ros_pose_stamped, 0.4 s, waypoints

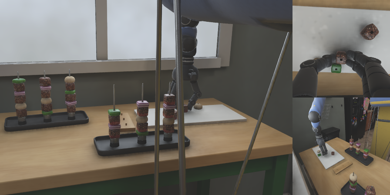R 860 -303 40, 0 1 -100, 17 99 1, 28, tips 0 -26 177, 15 24 178, -15 25 178. Camera -246 346 414, 89 -38 -26, -39 -92 2
pose: {position: {x: 0.8603, y: -0.3027, z: 0.0397}, orientation: {x: 0.084, y: 0.996, z: 0.003, w: 0.001}}
gripper: {position: 0.0276}
thumb: {thumb_x: 0.0000, thumb_y: -0.0256, thumb_z: 0.1769}
index: {index_x: 0.0152, index_y: 0.0243, index_z: 0.1785}
middle: {middle_x: -0.0152, middle_y: 0.0248, middle_z: 0.1784}

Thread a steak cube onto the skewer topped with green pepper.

pose: {position: {x: 0.8604, y: -0.3030, z: 0.0501}, orientation: {x: 0.084, y: 0.996, z: 0.003, w: 0.001}}
gripper: {position: 0.0119}
thumb: {thumb_x: 0.0000, thumb_y: -0.0160, thumb_z: 0.1738}
index: {index_x: 0.0152, index_y: 0.0191, index_z: 0.1766}
middle: {middle_x: -0.0152, middle_y: 0.0177, middle_z: 0.1763}
